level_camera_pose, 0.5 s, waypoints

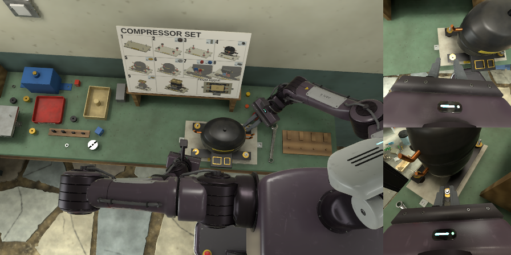R 227 1280 437, -63 67 -39, -53 0 85, 12. L -13 1209 307, 13 82 56, 97 0 -23, 32. Base. Camera 1339, 0 95 32, 100 0 0
R557820359437567461447500585012 L497802327513582556597500477032 B500500500

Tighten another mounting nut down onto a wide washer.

R556820359426566487482499598000
